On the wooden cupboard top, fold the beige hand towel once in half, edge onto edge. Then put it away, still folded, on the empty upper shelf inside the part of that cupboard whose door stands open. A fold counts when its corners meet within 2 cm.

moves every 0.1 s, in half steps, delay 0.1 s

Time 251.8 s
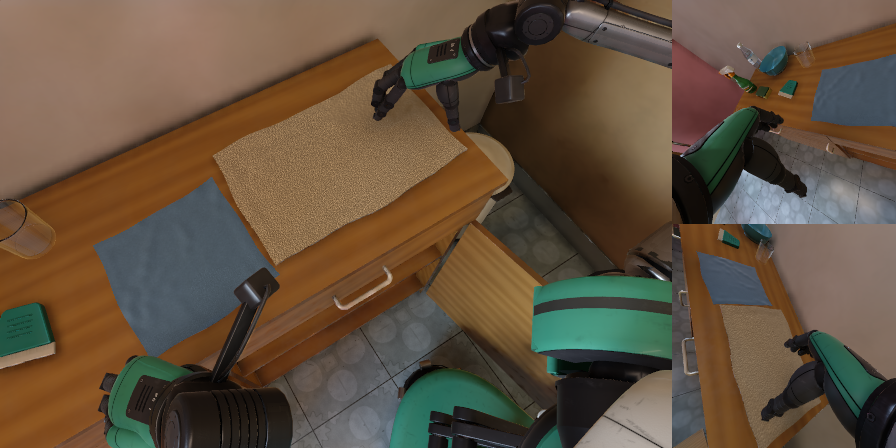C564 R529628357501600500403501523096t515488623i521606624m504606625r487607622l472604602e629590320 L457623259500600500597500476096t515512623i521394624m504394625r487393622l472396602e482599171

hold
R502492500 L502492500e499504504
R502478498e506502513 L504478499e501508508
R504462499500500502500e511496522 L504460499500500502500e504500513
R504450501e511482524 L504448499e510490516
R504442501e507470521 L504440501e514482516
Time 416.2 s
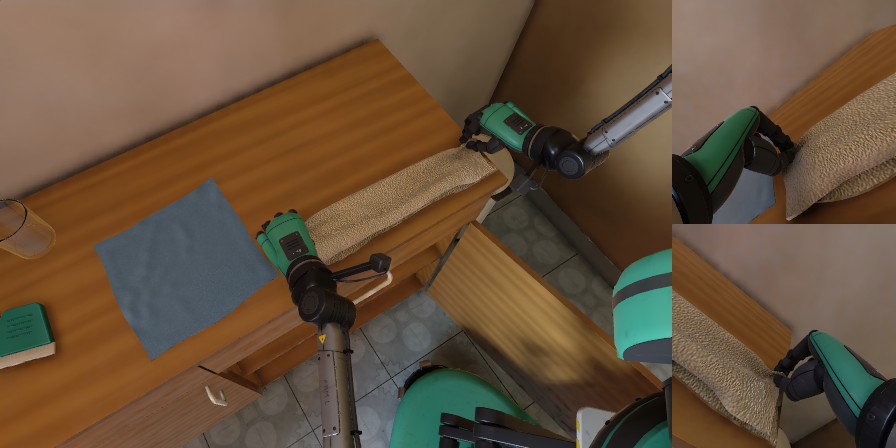C564 R563670379471589535444454569000t516535623i521549625m507548626r487546621l472549610e610559336 L477670328477588542541548423000t516466624i522451625m507451627r488453622l473451610e509624206

R509500479 L509502477e485500476
R509500479 L509502479e487504476
R509502479 L509504479498500498500e489510476
R509500481502500500500 L507502477
R509500481 L509502477
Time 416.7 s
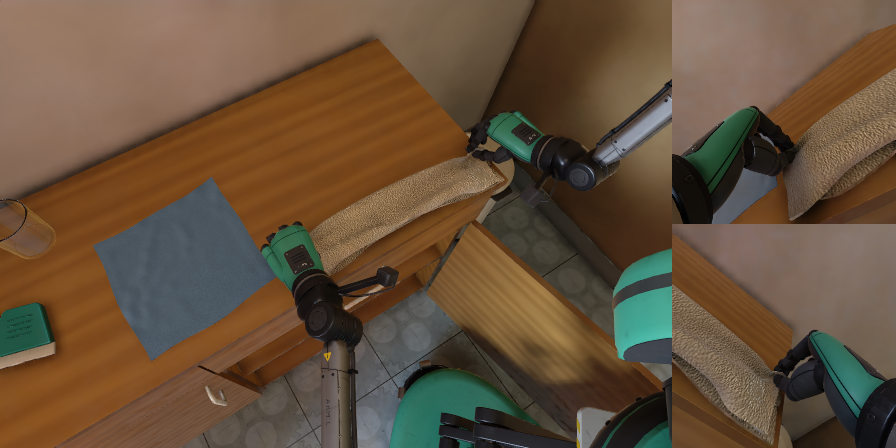C564 R565670374471589535443454569000t516535623i521549625m507548626r487546621l472549610e610558336 L479670323478588542542548423000t516466624i522451625m507451627r488453622l473451610e506626200

R511500479 L509502477
R511500479500498500500 L509502479
R509500481 L509504479
R506500485 L507504481
R506502487 L506502485
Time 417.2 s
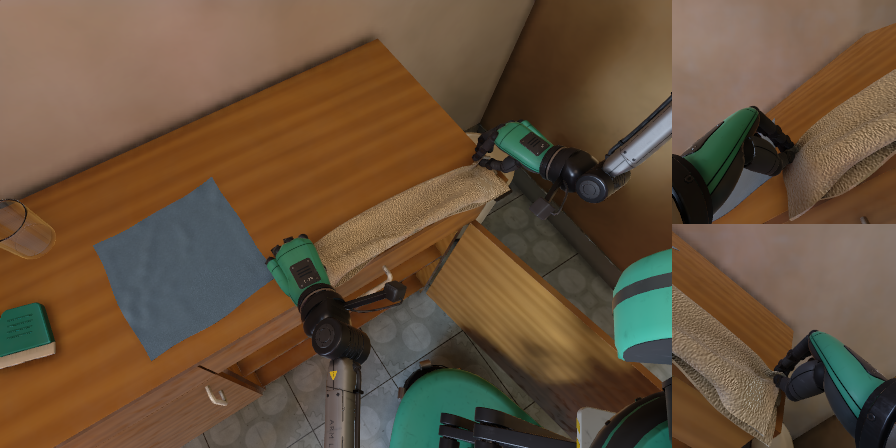C564 R568670368470589536443454568000t516535623i521549625m507548626r487546621l472549610e610558335 L482670317478588542542547422000t516466624i522451625m507451627r488453622l473451610e504628193

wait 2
R500500500
hold
R500498500
R500492500 L498496498
R498486500502500502500 L498488498
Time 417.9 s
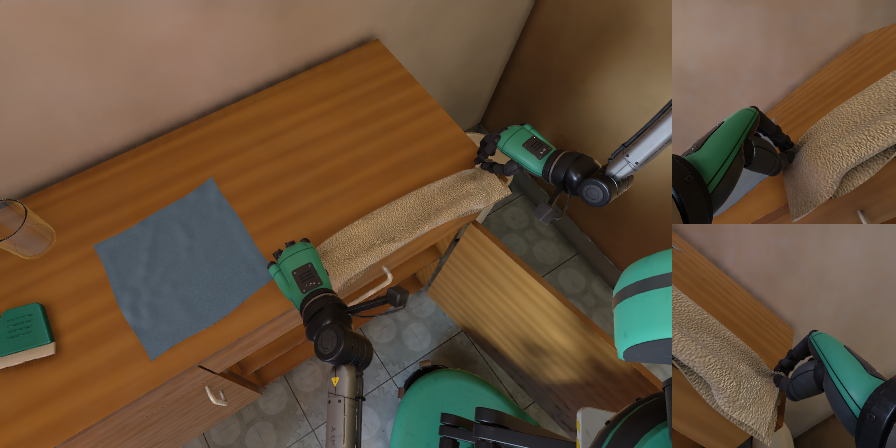C564 R569670367470589536443454568000t516535623i521549625m507548626r487546621l472549610e610558335 L482670316478588542542547422000t516466624i522451625m507451627r488453622l473451610e503628191

R498476502 L498476498
R498468502500502502500 L498468500
R496466501 L498466502
R495470505 L497470504
R490480513 L492478511
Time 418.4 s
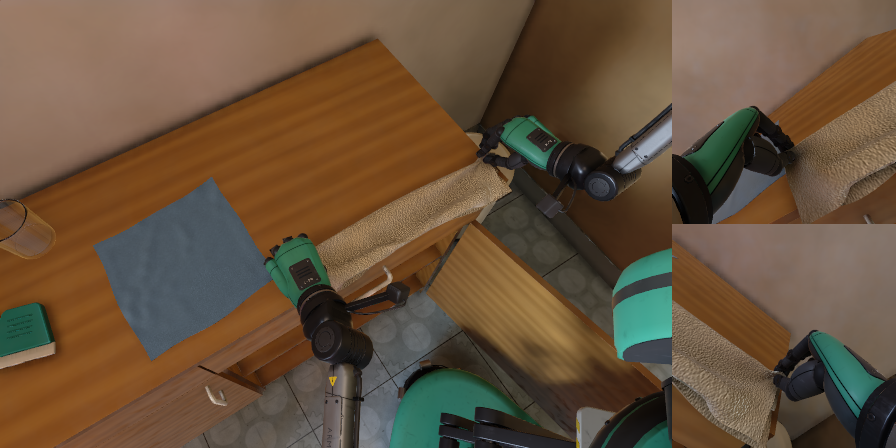C564 R568664367470588536444453568000t516535624i521549625m507548626r487546621l472549610e611552332 L482664315478588542542547422000t516466624i522451625m507451627r488453622l473451610e501626191

R487492520 L487492520e501480522
R484500528 L484500528e506482531
R482506530 L482506528
R484512526 L484512526500500502500
R485516524 L485516524
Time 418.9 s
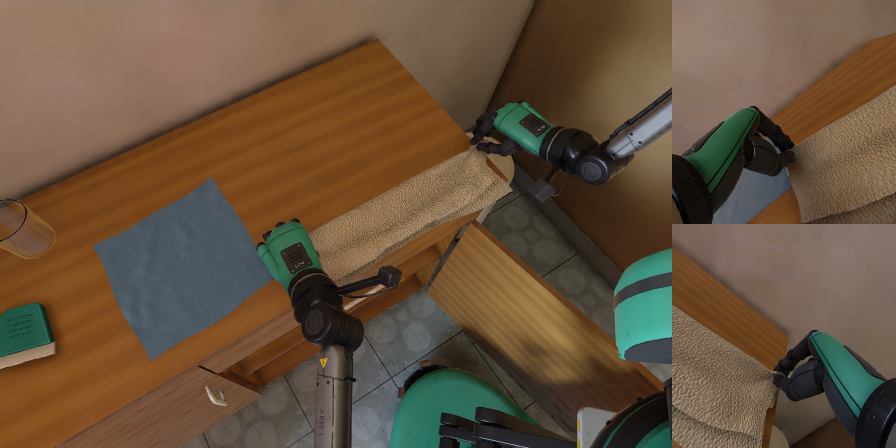C564 R564662373470588536444453568000t516535624i521549625m507548626r487546621l472549610e611551331 L478662321478588541542547422000t516466624i522451625m507451627r488453622l473451610e502622197

R487522522 L487522522
R487524520 L487524520500500500500
R489526519 L489526519
R490526515 L492526515
R495522509 L495524509
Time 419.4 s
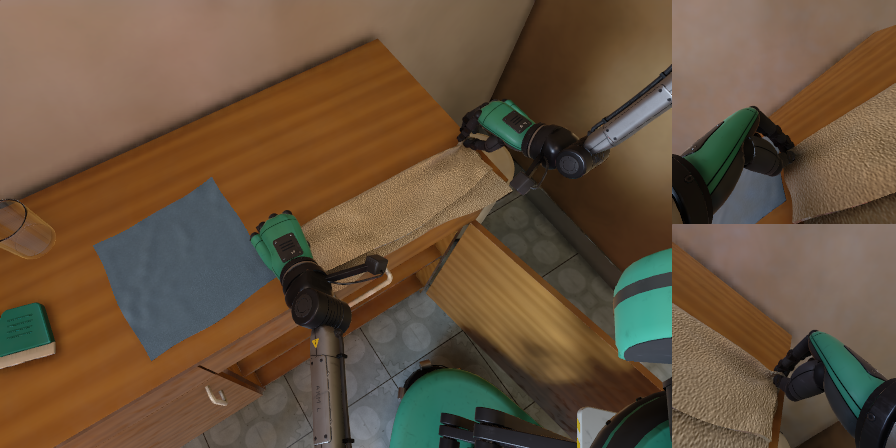C564 R561668379470588536444453568000t516535624i521549625m507548626r487546621l472549610e610557336 L475668327478588541541547422000t516466624i522451625m507451627r488453622l473451610e507622204

R497516506502502500500 L495518505
R500510502
hold
hold
L500504500
